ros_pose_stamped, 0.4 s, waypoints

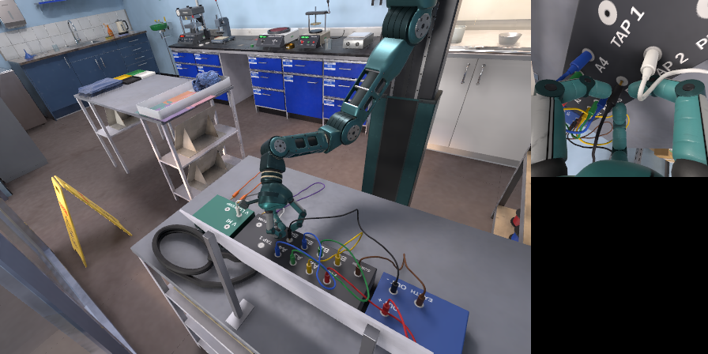R 634 -95 902, 14 38 -91, -98 -7 -18, 24, tips 0 -20 136, 18 10 137, -17 10 136. Base. Camera 1043 224 1503, -59 -54 -60, -59 79 -12
pose: {position: {x: 0.6336, y: -0.0955, z: 0.9019}, orientation: {x: -0.728, y: 0.653, z: 0.076, w: 0.192}}
gripper: {position: 0.0235}
thumb: {thumb_x: 0.0000, thumb_y: -0.0200, thumb_z: 0.1365}
index: {index_x: 0.0181, index_y: 0.0105, index_z: 0.1366}
middle: {middle_x: -0.0167, middle_y: 0.0097, middle_z: 0.1362}
base: {forward: 0.0000, left: 0.0000, turn_left: 0.000}

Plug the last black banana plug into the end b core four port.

pose: {position: {x: 0.6351, y: -0.0930, z: 0.9017}, orientation: {x: -0.753, y: 0.644, z: 0.034, w: 0.128}}
gripper: {position: 0.0227}
thumb: {thumb_x: 0.0000, thumb_y: -0.0193, thumb_z: 0.1361}
index: {index_x: 0.0166, index_y: 0.0101, index_z: 0.1366}
middle: {middle_x: -0.0170, middle_y: 0.0095, middle_z: 0.1361}
base: {forward: -0.0001, left: 0.0000, turn_left: 0.000}
